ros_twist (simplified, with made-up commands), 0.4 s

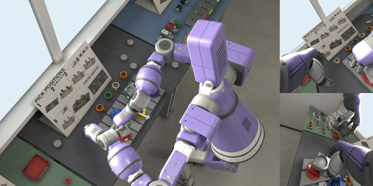R 376 269 113, 0 1 -100, 50 87 1, 44, tips 15 18 124, 23 76 125, 6 76 125, -10 43 56. L 439 390 183, 1 0 -100, -99 17 -1, 63, tips 15 -8 125, 23 -86 125, 7 -86 125, -10 -40 66. Base. Camera 32 742 1623, 22 -40 -89, -85 -52 2

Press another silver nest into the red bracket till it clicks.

right_twist: {linear: {x: -0.001, y: -0.002, z: -0.019}, angular: {x: 0.01, y: -0.02, z: 0.00}}
right_gripper: {position: 0.029}
right_thumb: {thumb_x: 0.000, thumb_y: 0.000, thumb_z: 0.000}
right_index: {index_x: 0.000, index_y: 0.000, index_z: 0.000}
right_middle: {middle_x: 0.000, middle_y: 0.000, middle_z: 0.000}
right_ring: {ring_x: 0.000, ring_y: 0.000, ring_z: 0.000}
left_twist: {linear: {x: 0.000, y: 0.000, z: 0.000}, angular: {x: 0.00, y: 0.00, z: 0.00}}
left_gripper: {position: 0.063}
left_thumb: {thumb_x: 0.000, thumb_y: 0.000, thumb_z: 0.000}
left_index: {index_x: 0.000, index_y: 0.000, index_z: 0.000}
left_middle: {middle_x: 0.000, middle_y: 0.000, middle_z: 0.000}
left_ring: {ring_x: 0.000, ring_y: 0.000, ring_z: 0.000}
cmd_vel: {linear: {x: 0.000, y: 0.000}, angular: {z: 0.000}}
